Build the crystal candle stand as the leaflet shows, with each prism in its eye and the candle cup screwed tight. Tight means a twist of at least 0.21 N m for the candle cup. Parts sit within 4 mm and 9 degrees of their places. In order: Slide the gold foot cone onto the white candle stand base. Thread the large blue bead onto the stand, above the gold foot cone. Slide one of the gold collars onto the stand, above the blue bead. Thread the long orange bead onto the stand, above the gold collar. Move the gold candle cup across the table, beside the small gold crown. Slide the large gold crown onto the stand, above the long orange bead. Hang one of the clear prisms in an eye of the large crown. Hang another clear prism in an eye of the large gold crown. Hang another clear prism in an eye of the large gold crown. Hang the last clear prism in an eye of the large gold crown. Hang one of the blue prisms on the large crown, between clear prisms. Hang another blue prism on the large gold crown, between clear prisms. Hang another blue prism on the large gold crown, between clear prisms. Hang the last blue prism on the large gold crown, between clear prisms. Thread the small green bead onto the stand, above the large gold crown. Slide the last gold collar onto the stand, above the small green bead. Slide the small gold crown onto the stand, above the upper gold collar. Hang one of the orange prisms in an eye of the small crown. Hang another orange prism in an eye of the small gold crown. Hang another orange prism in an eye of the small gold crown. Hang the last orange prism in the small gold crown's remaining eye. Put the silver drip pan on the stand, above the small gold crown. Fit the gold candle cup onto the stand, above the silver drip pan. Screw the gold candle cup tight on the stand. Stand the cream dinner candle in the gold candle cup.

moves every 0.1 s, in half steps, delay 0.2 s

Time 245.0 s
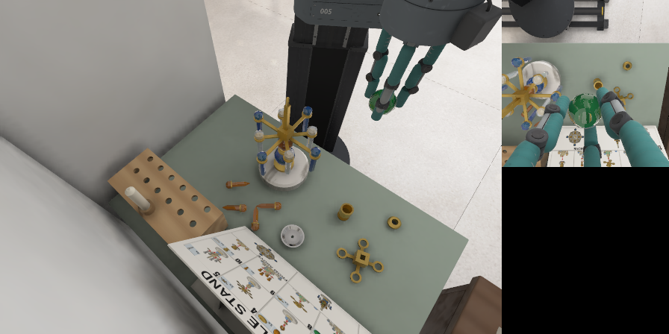C559 R546590335500600499600500501041e567489383

R432502531501500502500
R432500531
R432500531
R433500532
R437500530
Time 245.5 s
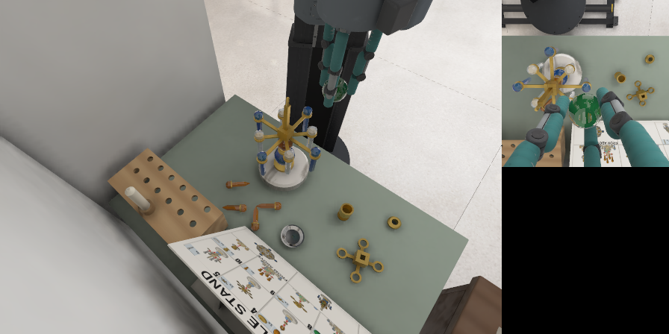C559 R528590344500600500600500501041e560489384

R442504527
R452510521
R472514512
R490518503
R500518500
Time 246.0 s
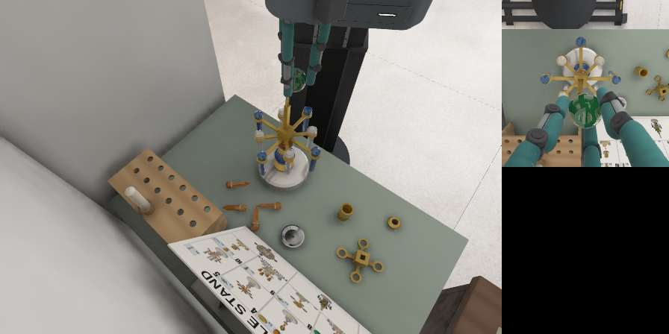C559 R512592351500600500600500501041e552489382

R502514499
R500508500
hold
hold
hold
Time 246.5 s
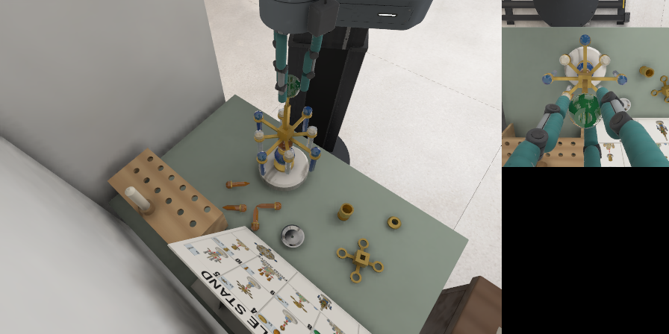C559 R512596351500600500600500501041e551490381

R500506500
R498512501
R498516501
R500516500
R500516500
R500514500
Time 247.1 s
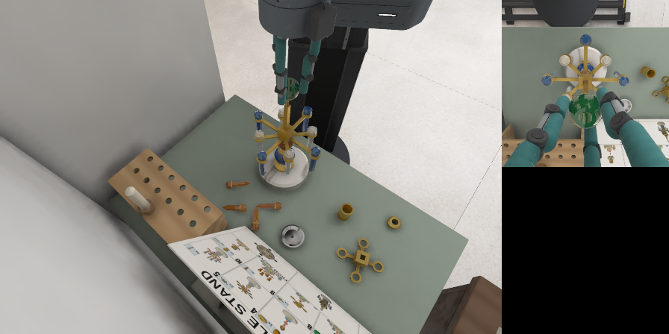C559 R512598351500600500600500501041e550490380

R500514500
R500514500
R500512500
R500512500e501510497
R500512500
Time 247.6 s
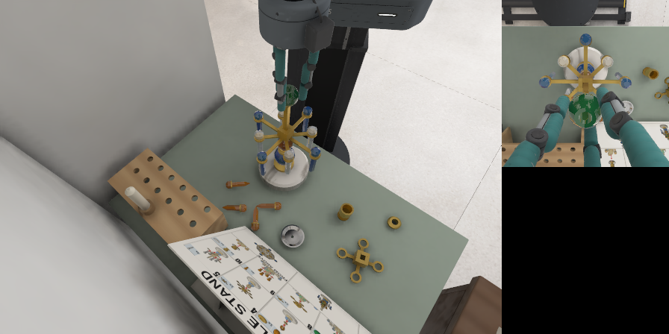C559 R512602351500600500600500501041e548491379

R500512500
R497510499
R500512500
R500512500
R500512500
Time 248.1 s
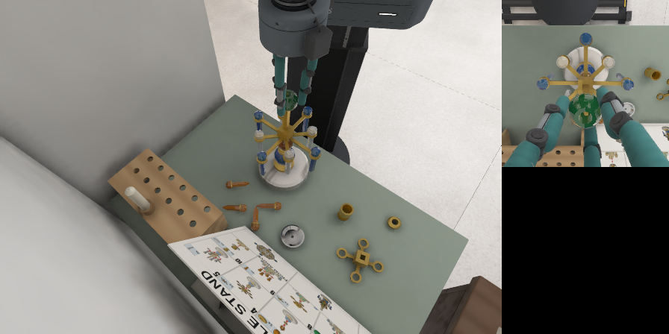C559 R512606351500600500600500501041e547493378

R500512500
R500512500
R502512499
R500510500
hold
